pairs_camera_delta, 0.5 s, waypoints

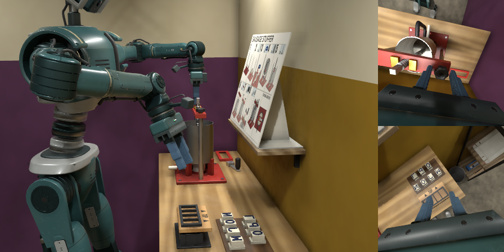R -12 91 1063, 41 91 5, -32 19 -93, 40. L 30 -103 1707, 2 98 19, -3 -19 98, 43. Base. Camera 1326, -1 -98 -20

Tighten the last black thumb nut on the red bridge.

L: grip=-9 | base forward=+0 left=+0 turn_left=+0.0
